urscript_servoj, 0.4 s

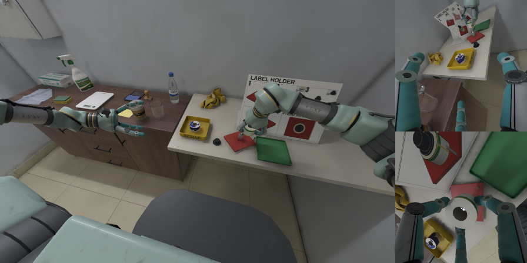R joints 88 28 -88 98 -144 100 41, 598 -107 112, 39 0 -92, -92 1 -39, 54, tips 0 -33 146, 32 18 146, -31 17 146. L joints -34 112 -9 99 17 59 119, 464 372 160, 50 -81 -30, -85 -53 1, 142, tips 0 82 147, 71 -41 147, -71 -41 147. Torso joints 332. Base. Camera 104 23 548, 67 17 -72, 25 -97 0
servoj([1.5412, 0.4858, -1.5417, 1.7087, -2.5145, 1.7442, 0.7113]) # right
rq_move(159) # right
set_thumb([0.000, -0.033, 0.146]) # right
set_index([0.032, 0.018, 0.146]) # right
set_middle([-0.031, 0.017, 0.146]) # right
servoj([-0.5992, 1.9511, -0.1572, 1.7273, 0.3024, 1.0301, 2.0731]) # left
rq_move(0) # left
set_thumb([0.000, 0.082, 0.147]) # left
set_index([0.071, -0.041, 0.147]) # left
set_middle([-0.071, -0.041, 0.147]) # left
set_torso([0.332])
set_base([0.000, 0.000, 0.0000])

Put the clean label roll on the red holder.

servoj([1.5439, 0.4036, -1.5490, 1.6184, -2.5045, 1.7552, 0.7088]) # right
rq_move(185) # right
set_thumb([0.000, -0.024, 0.143]) # right
set_index([0.016, 0.010, 0.141]) # right
set_middle([-0.016, 0.013, 0.142]) # right
servoj([-0.5957, 1.9514, -0.1595, 1.7306, 0.3034, 1.0276, 2.0730]) # left
set_base([0.000, 0.000, 0.0001])
